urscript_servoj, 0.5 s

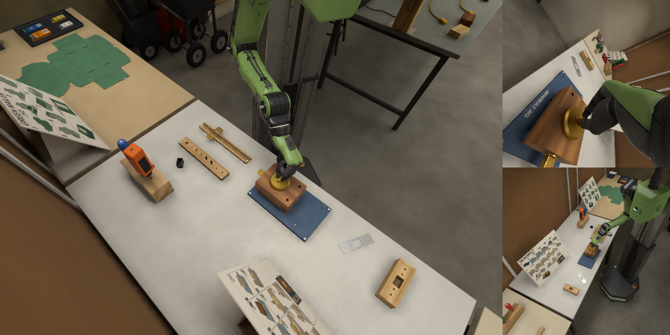R joints -28 5 122 -48 -31, 356 -204 118, 24 -38 -90, 89 46 4, 0, tips 12 39 124, 17 54 126, 7 45 63, -10 43 57. Torso joints 923. Base. Camera 718 -422 806, -52 17 -84, 30 95 1
servoj([-0.4837, 0.0958, 2.1315, -0.8406, -0.5396])
rq_move(255)
set_thumb([0.012, 0.039, 0.124])
set_index([0.017, 0.054, 0.126])
set_middle([0.007, 0.045, 0.063])
set_ring([-0.010, 0.043, 0.057])
set_torso([0.923])
set_base([0.000, 0.000, 0.0000])

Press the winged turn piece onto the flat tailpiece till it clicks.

servoj([-0.4800, 0.1001, 2.1097, -0.8282, -0.5353])
rq_move(254)
set_thumb([0.021, 0.074, 0.106])
set_index([0.023, 0.019, 0.105])
set_ring([-0.010, 0.043, 0.056])
set_base([0.000, 0.000, 0.0004])
